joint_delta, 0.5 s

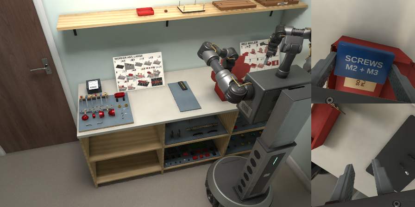R joints 123 41 -120 100 -74 26 -80, 530 -325 1048, 0 10 -100, 72 -69 -7, 30. L joints 104 8 -109 103 -70 9 92, 479 64 928, 0 1 -100, 100 -4 0, 84. Torso joints 722. Base. Camera -801 983 2037, 72 -20 -66, -27 -96 0

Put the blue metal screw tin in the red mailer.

R500501500500500500500500 L487339503327502541495484 B500500500
